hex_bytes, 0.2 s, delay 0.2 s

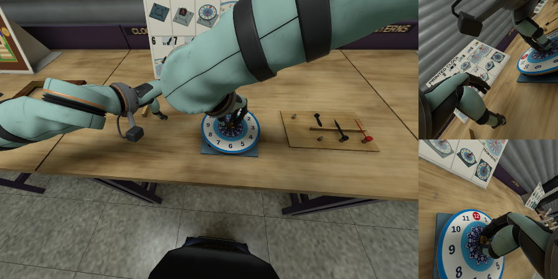R 45 287 237, 1 100 1, 80 -1 59, 16, tips 13 25 104, 21 52 105, 5 55 105. L -116 270 292, 22 91 34, -49 41 -77, 60, tips 13 -3 104, 18 -75 105, 4 -75 105. Base. Camera 332, -3 84 54, 100 4 0

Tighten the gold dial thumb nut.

80C8037F57F17F25C3B7D7FC7D9806804814803801822801800800800800800800421800800800800800800800800800800800800
